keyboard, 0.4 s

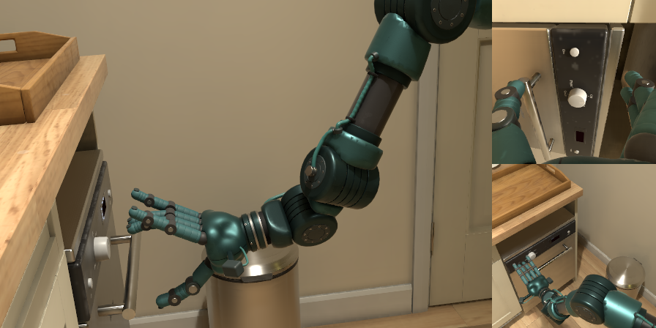R -171 454 844, -97 20 -12, -20 -98 -2, 118, tips 0 -69 145, 35 100 132, 12 67 147, -12 67 147, -35 100 132. Camera 1113, -2 34 94, 100 6 0

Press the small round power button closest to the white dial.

> a10 r5 s4 j5 x14 thumb 0 5 0 middle 0 -7 0 ring 0 -7 0
